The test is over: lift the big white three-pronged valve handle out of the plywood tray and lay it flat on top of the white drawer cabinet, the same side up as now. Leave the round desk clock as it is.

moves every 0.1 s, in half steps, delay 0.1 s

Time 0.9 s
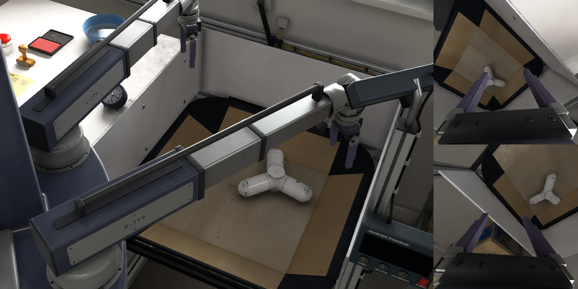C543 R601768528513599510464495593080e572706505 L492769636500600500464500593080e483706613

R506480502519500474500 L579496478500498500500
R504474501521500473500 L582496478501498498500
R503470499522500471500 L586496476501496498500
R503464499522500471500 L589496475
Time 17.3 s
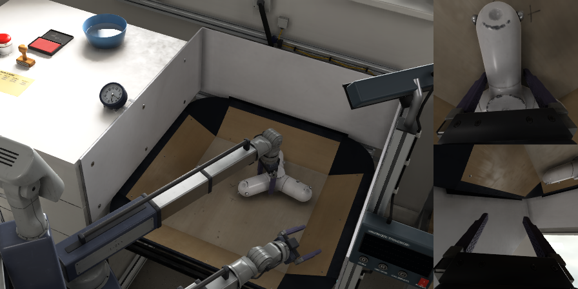C543 R595859523574535557450473582080e528837472 L566900617500600500457500590080e547837601

hold
hold
hold
L506498499
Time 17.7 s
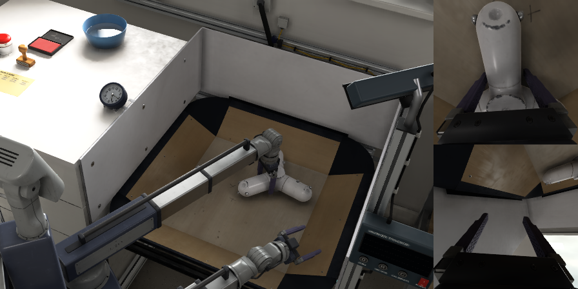C543 R595859523574535557450473582080e528837472 L566900617500600500457500590080e547837601

L512498501500500500460
L510498499500500500460
L506498499500500500460
hold
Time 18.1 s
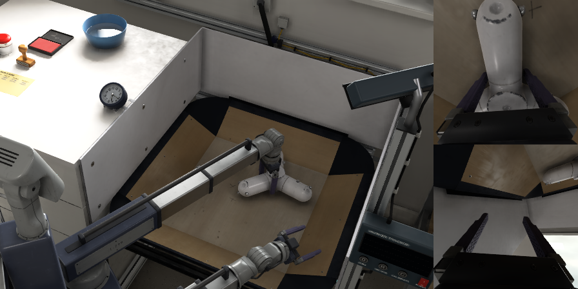C543 R595859523574535557450473582080e528837472 L568900617500600500457500590076e549837601

L500498500500500500460
L498498499500500500490
L498498499500500500490
L498498499500500500490
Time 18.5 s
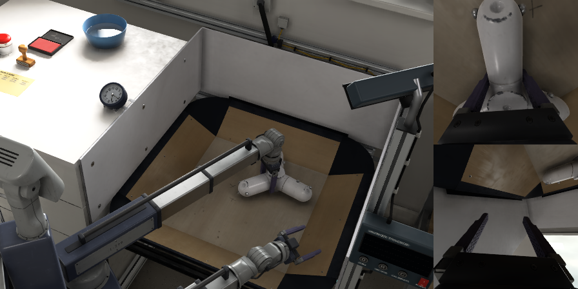C543 R595859523574535557450473582080e528837472 L568900617500600500457500590066e549837601

hold
hold
hold
hold
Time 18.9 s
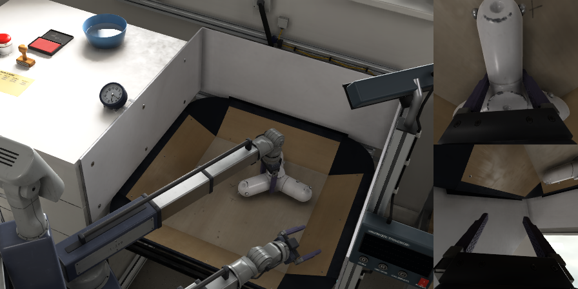C543 R595859523574535557450473582080e528837472 L568900617500600500457500590066e549837601

hold
hold
R498494499 L500494500
R498484499e500488500 L500486500e500488500
